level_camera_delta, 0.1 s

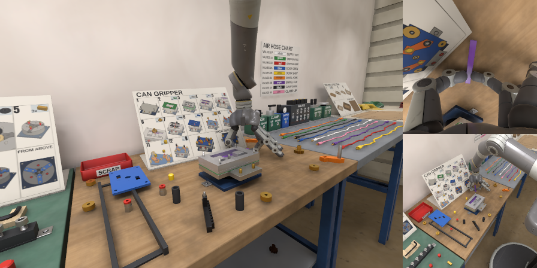R 160 237 674, 4 100 -1, 95 -4 -30, 6, tips 0 -17 158, 30 125 157, 0 12 161, -30 121 160. Base. Camera 241, -1 22 98, 100 6 0

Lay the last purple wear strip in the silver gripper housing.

R500502500500500500494t500502499i500495504m500496497r500499500
